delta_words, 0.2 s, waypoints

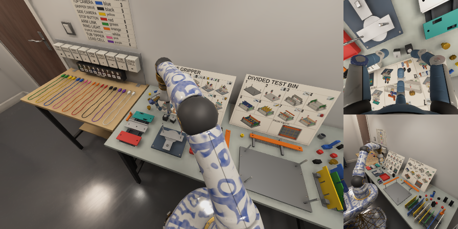R -29 544 526, 1 100 0, -29 1 96, 55, tips 0 -38 147, 29 17 147, -29 17 147. Base. Camera 1478, 0 75 67, 100 0 0

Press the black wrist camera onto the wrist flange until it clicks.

R left 8 down 36 away 24 cw 8 close 15t500505498i490494497m510494496 B500500500
